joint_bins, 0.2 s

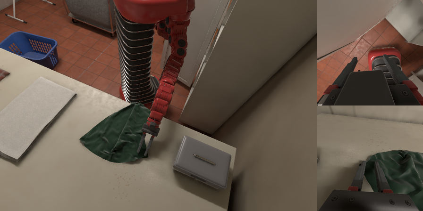R joints 98 22 18 11 6 -19 -170, -341 -816 920, -57 -61 -54, -73 69 -1, 26. L joints -5 4 -34 36 -88 -38 -50, 407 169 697, 0 0 -100, 0 -100 0, 80. Torso joints 568. Camera -451 -1032 1750, 29 45 -84, 92 -38 12

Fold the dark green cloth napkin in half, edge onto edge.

128 128 128 128 128 129 128 84 128 128 128 128 128 128 128 255 128
